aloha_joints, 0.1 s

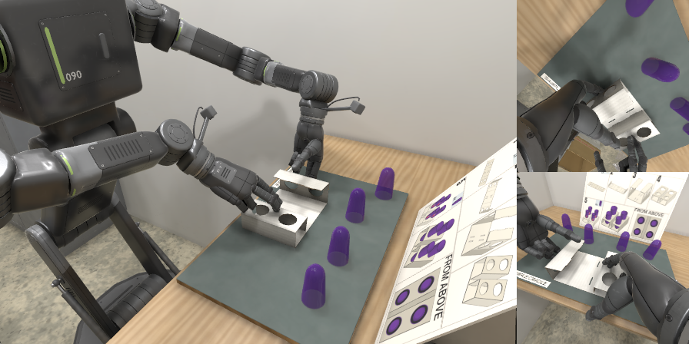R joints 67 25 -96 107 -159 57 -68, 449 62 921, 4 50 -86, 100 0 4, 96, tips 15 -12 123, 24 106 124, 6 107 125, -10 40 66, -22 39 60. L joints 53 41 -54 81 80 -83 119, 509 178 923, 0 -86 -51, 0 -51 86, 96, tips 15 12 123, 23 -106 124, 6 -107 125, -10 -41 66, -21 -39 60. Torso joints 369. Base. Camera 788 -456 1359, -46 73 -52, 85 52 -3
[0.920, 0.713, -0.942, 1.406, 1.404, -1.443, 2.080, 1.00, 0.015, 0.012, 0.123, 0.023, -0.106, 0.124, 0.006, -0.107, 0.125, -0.010, -0.041, 0.066, -0.021, -0.039, 0.060, 1.174, 0.442, -1.670, 1.865, -2.784, 0.988, -1.194, 1.00, 0.015, -0.012, 0.123, 0.024, 0.106, 0.124, 0.006, 0.107, 0.125, -0.010, 0.040, 0.066, -0.022, 0.039, 0.060, 0.369, 0.000, 0.000, 0.000]

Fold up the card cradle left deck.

[0.919, 0.708, -0.938, 1.405, 1.414, -1.443, 2.079, 1.00, 0.015, 0.012, 0.123, 0.023, -0.107, 0.124, 0.006, -0.107, 0.125, -0.010, -0.041, 0.066, -0.022, -0.039, 0.060, 1.173, 0.436, -1.677, 1.843, -2.738, 0.972, -1.207, 1.00, 0.015, -0.012, 0.123, 0.023, 0.106, 0.124, 0.001, 0.100, 0.126, -0.010, 0.040, 0.067, -0.021, 0.039, 0.060, 0.369, 0.000, 0.000, 0.000]
